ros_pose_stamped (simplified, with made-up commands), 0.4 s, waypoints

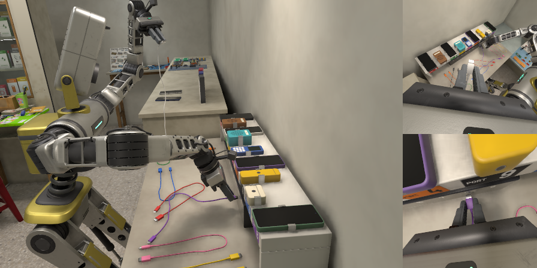R 547 -132 62, 48 2 -88, 4 -100 0, 15. L 317 330 533, 51 -57 -65, -75 -67 -1, 15. Base. Camera 472 -953 610, -1 93 -37, 100 -1 -6
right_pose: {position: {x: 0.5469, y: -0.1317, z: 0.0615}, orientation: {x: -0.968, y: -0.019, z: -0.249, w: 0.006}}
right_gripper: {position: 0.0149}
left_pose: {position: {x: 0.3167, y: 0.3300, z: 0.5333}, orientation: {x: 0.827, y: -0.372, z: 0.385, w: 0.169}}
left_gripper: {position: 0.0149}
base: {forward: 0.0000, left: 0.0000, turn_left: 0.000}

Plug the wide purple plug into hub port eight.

right_pose: {position: {x: 0.5497, y: -0.1314, z: 0.0615}, orientation: {x: -0.968, y: -0.019, z: -0.249, w: 0.006}}
right_gripper: {position: 0.0000}
left_pose: {position: {x: 0.3165, y: 0.3300, z: 0.5333}, orientation: {x: 0.827, y: -0.372, z: 0.385, w: 0.169}}
left_gripper: {position: 0.0000}
base: {forward: -0.0001, left: 0.0000, turn_left: 0.000}
